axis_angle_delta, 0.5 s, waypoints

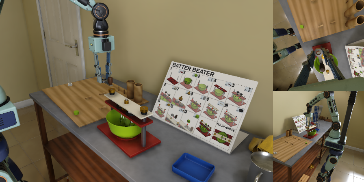R 466 -128 235, 0 0 -100, 100 -10 0, 32. Base. Camera -59 -905 559, 63 67 -39, 73 -68 0

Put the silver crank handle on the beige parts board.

position: 0.0 10.9 -3.6; rotation: 0.99 0.10 0.09 0.4; gripper: 0.0
base: 0.0 0.0 0.0
